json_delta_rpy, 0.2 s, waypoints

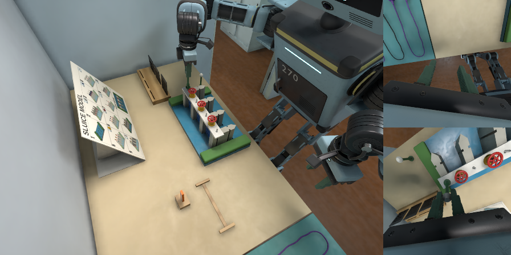R 481 -263 219, 1 0 -100, 27 96 0, 17. L 363 328 232, -1 0 -100, -39 -92 1, 48. Base. Camera 789 382 757, -28 -54 -79, -90 44 1

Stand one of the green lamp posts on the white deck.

{"right": {"position": {"x": 0.0, "y": 0.0, "z": -8.0}, "grip": 0.00}, "base": {"forward": 0.1, "left": 0.0, "turn_left": 0.0}}
